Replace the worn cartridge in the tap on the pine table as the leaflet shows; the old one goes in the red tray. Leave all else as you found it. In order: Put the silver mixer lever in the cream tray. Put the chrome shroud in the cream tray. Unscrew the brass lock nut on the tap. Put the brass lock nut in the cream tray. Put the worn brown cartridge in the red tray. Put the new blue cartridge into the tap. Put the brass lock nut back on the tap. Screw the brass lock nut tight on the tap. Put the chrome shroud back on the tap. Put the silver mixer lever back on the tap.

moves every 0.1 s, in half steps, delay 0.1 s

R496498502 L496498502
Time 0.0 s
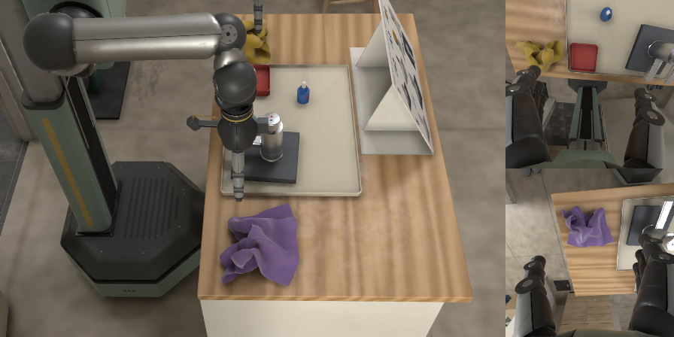C553 R489745441500600500501500600126t500425645i523574647m500574647r477574647e414669447 L498749568500600500499500400126t500576645i523426647m500426647r477426647e464674634

B500496496
B501484485
B503470472
R497504488 L497500488 B503459462
B503453456
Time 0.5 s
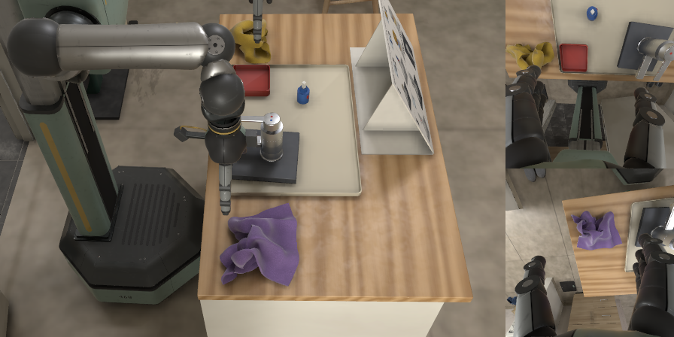C553 R482744428500600499507501600126t500425645i523574647m500574647r477574647e409669439 L499749555500600499493499400126t500576645i523426647m500426647r477426647e467674623

B503452455
B503457461
B502469471
B501484484
hold
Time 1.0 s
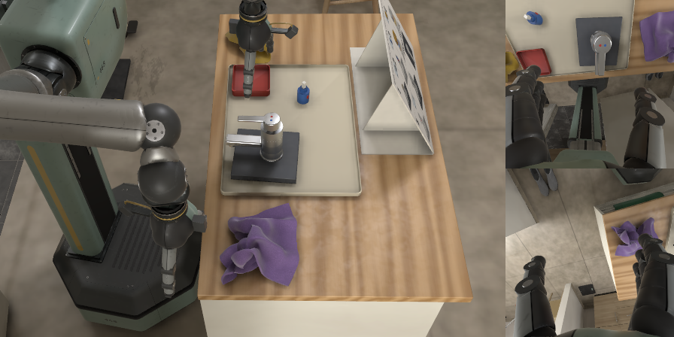C553 R461746389500600501521499598126t500425645i523574647m500574647r477574647e390669412 L496749512500600501479501402126t500576645i523426647m500426647r477426647e475674587

hold
hold
hold
hold
hold
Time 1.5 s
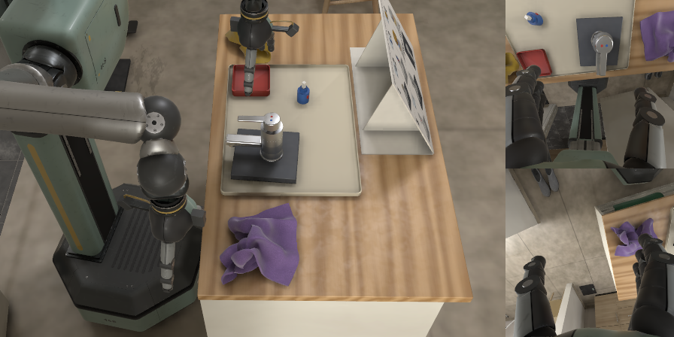C553 R462745392500600500521500598126t500425645i523574647m500574647r477574647e389669412 L496749515500600500479500402126t500576645i523426647m500426647r477426647e475674585

hold
hold
hold
L500502503
L505514490500502500500t500496500i500504500m500504500r500504500e498500486
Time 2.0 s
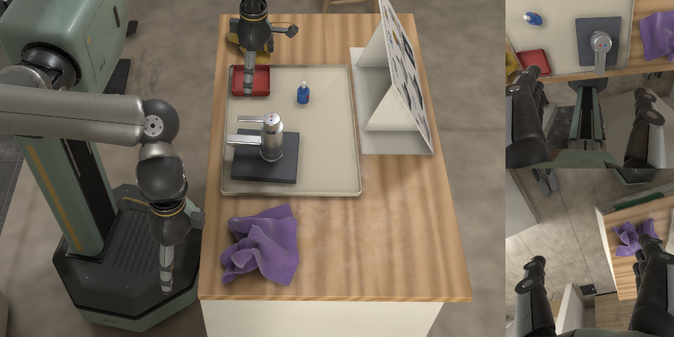C553 R462745392500600500521500598126t500425645i523574647m500574647r477574647e389669411 L496749514500600500479500402126t500576645i523426647m500426647r477426647e475674585

L511530482500506500500t500493500i500507500m500507500r500507500e495498475
L523548475500512500500t500490500i500510500m500510500r500510500e493496464
L531562471499516498500t500489500i500511500m500511500r500511500e494500456
L530562474499516498500t500490500i500511500m500511500r500511500e502512459
L526558481499514498500t500492500i500511500m500511500r500511500
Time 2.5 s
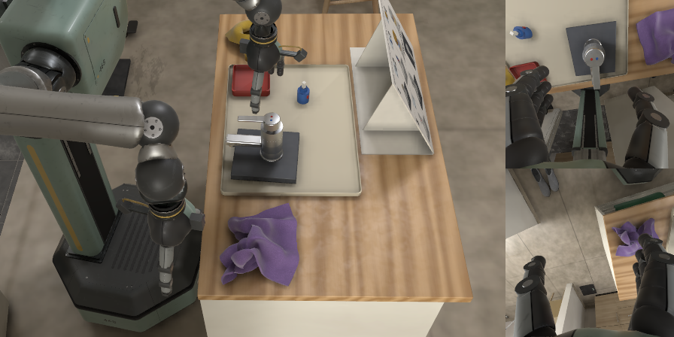C553 R461746391500600500521500598126t500425645i523574647m500574647r477574647e389669411 L502761508500600501470501405109t500565645i523438647m500438647r477438647e473673578

L517546489499508498500t500494500i500511500m500511500r500511500
L505532496499504498500t500494500i500511500m500511500r500511500
L500514500t500494500i500511500m500511500r500511500
Lt500492499i500511500m500511500r500511500
Lt500491499i500505500m500505500r500505500
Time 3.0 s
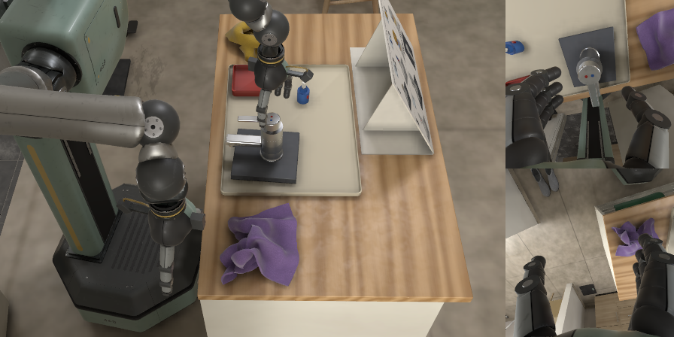C553 R461745391500600500521500598126t500425645i523574647m500574647r477574647e389669411 L506770505501600501464501407084t500556646i523454647m500454647r477454647e476678573

Lt500490500i500505500m500505500r500505500
Lt500490500
Lt500499500i500502500m500502500r500502500
L497498505t500491499i500507499m500507499r500507499
Lt500500499i500501500m500501500r500501500
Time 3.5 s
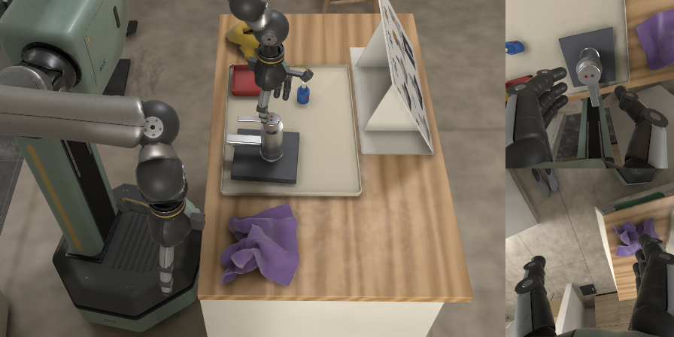C553 R461745391500600500521500598126t500425645i523574647m500574647r477574647e389669411 L506770505501600500464501407068t500546645i523460647m500460647r477460647e476678573

Lt500497500
Lt500498500
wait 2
L498514501
L500528500498498501500
L500534500
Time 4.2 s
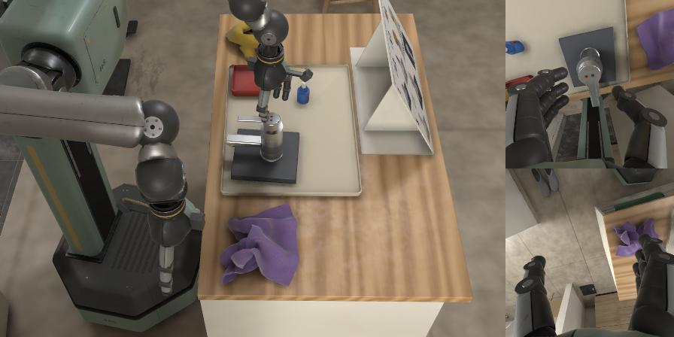C553 R461745391500600500521500598126t500425645i523574647m500574647r477574647e389669411 L505771505501600500464501407062t500541645i523461647m500461647r477461647e477679573

L500532500500498500500
L500534500
L498536501t500498500i500502500m500502500r500502500
L497528503t500495500i500505500m500505500r500505500
L495518504t500491500i500509500m500509500r500509500
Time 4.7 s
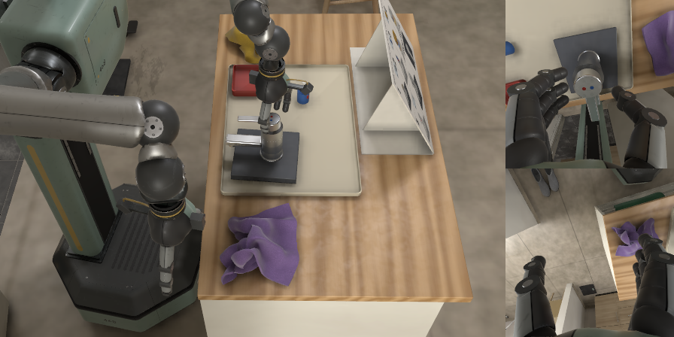C553 R461745391500600500521500598126t500425645i523574647m500574647r477574647e389669411 L506781504500600500466500406062t500541645i523462647m500462647r477462647e480684572

L498508504t500489500i500511500m500511500r500511500
Lt500488500i500512500m500512500r500512500
Lt500488500i500512500m500512500r500512500
Lt500488500i500512500m500499500r500512500
Lt500496499i500502499m500504498r500502499
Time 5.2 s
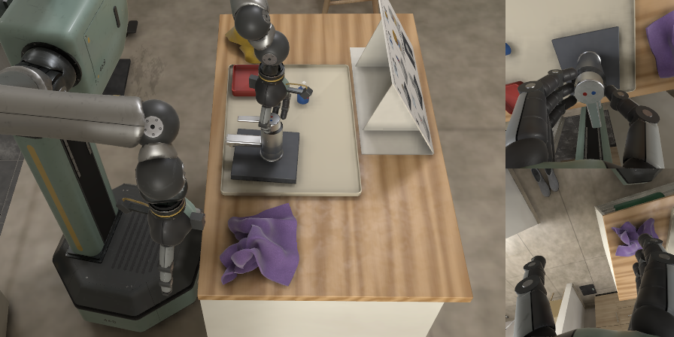C553 R461745391500600500521500598126t500425645i523574647m500574647r477574647e389669411 L506784505500600500466500406040t500529645i523476647m500472648r477476647e481686572

Lt500487496i500503498m500511497r500503498
Lt500479491i500508496m500519495r500507496
Lt500476490i500510496m500520495r500509497
L498496504t500475490i500512496m500523494r500511497
L497482503r500510497
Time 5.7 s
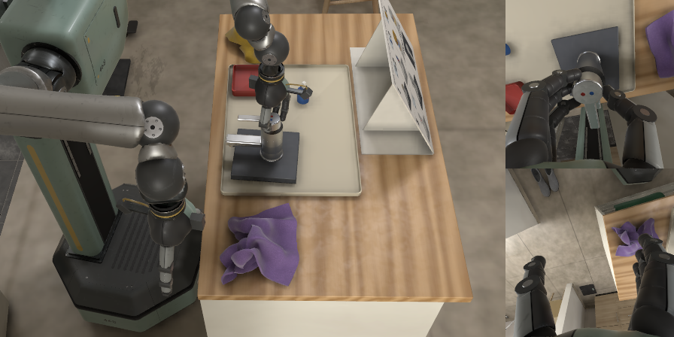C553 R461745391500600500521500598126t500425645i523574647m500574647r477574647e389669411 L506784504500600500466500406037t500525644i523480646m500470647r477481645e481686572

L497468503m500524493
L498462507
L496466517
L496488538
L495514559
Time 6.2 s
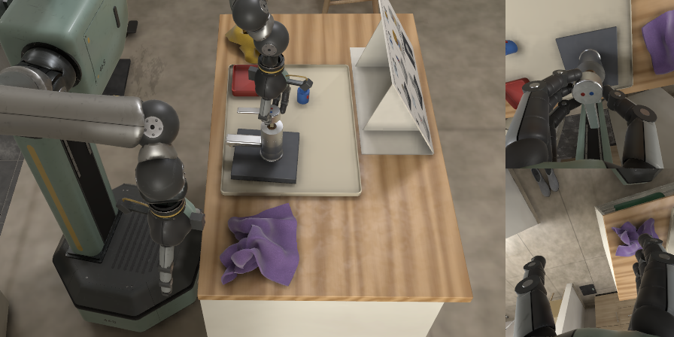C553 R461745391500600500521500598126t500425645i523574647m500574647r477574647e389669411 L505777506500600500466500406037t500525644i523481645m500470647r477482645e479682574

L494538573
L492552580
L492560580
L492568577
L493572572e515532548
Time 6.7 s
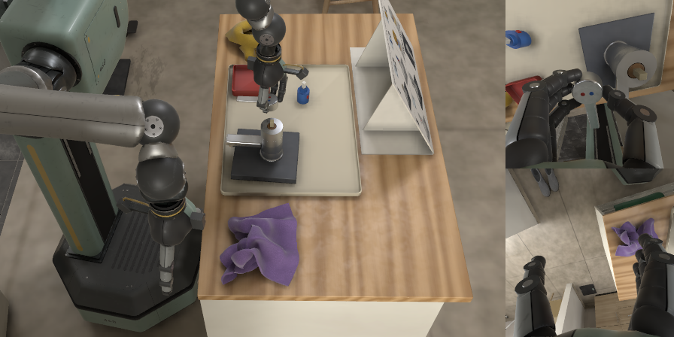C553 R462745391500600500521500598126t500425645i523574647m500574647r477574647e389669411 L504788524500600500466500406037t500525644i523481645m500470647r477482645e483686591

L493574569e512532542
L494572561
L495570549e517550533
L498562531e519560523
L500550513
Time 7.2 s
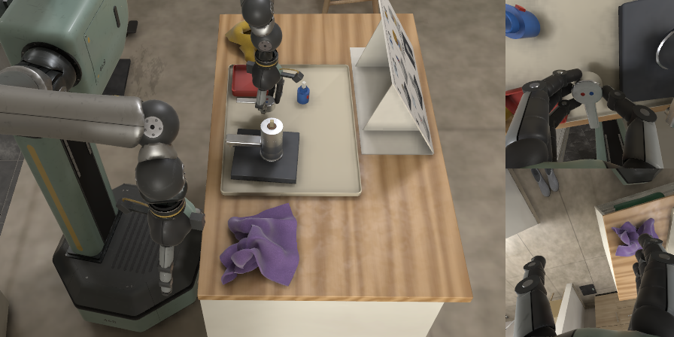C553 R461745391500600500521500598126t500425645i523574647m500574647r477574647e389669411 L503808541500600500466500406037t500525644i523481645m500470647r477482645e487696602

L501536504
L498522501t500481493i500508498m500518495r500506498
Lt500494498i500503499m500506499r500502499
L497502503t500501500i500499500m500499500r500499500
L497500503
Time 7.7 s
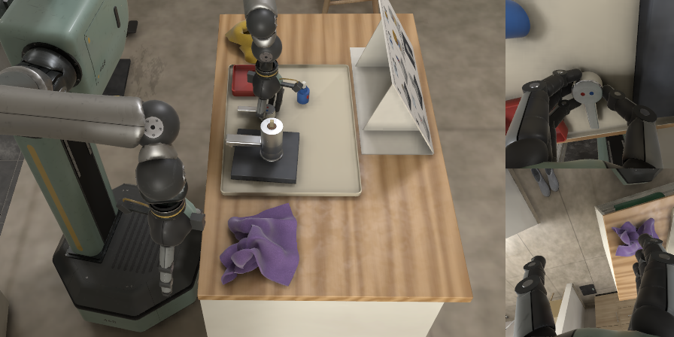C553 R461745391500600500521500598126t500425645i523574647m500574647r477574647e389669411 L503817543500600500466500406038t500525644i523480646m500470647r477482645e489704603

Li500499500m500499500r500499500
Lt500500499i500499500m500499500r500499500
Lt500502500i500497500m500497500r500497500
Lt500507500i500490500m500493500r500489501
Lt500512500i500485500m500492499r500483500
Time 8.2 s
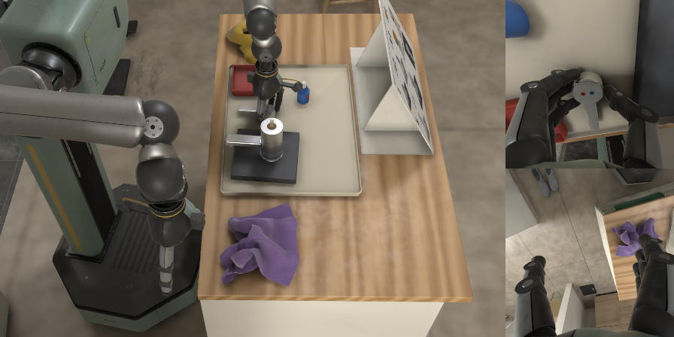C553 R461745391500600500521500598126t500425645i523574647m500574647r477574647e389669411 L503817543500600500466500406043t500528644i523478646m500468647r477480645e489704603

Lt500513501i500485501m500490500r500483501
Lt500509500m500494499
Lm500498500
Lm500501500
Lm500503500
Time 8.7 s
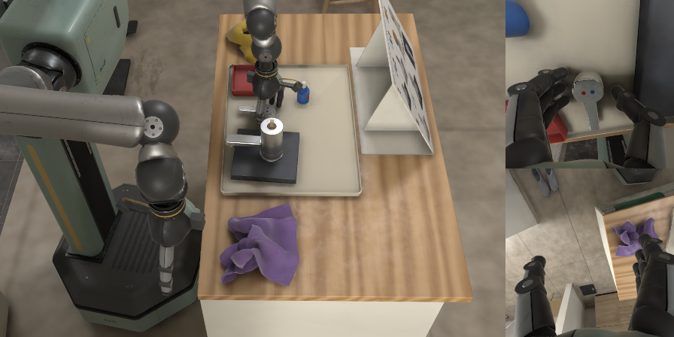C553 R461745391500600500521500598126t500425645i523574647m500574647r477574647e389669411 L503817543500600500466500406064t500540645i523462647m500458647r477462646e489704603

hold
hold
L497482503
L497464503t500502500i500498500m500499500r500498500
L498452501500502500500t500505500i500494500m500495500r500494500
L497448497500504500500t500506500r500494500
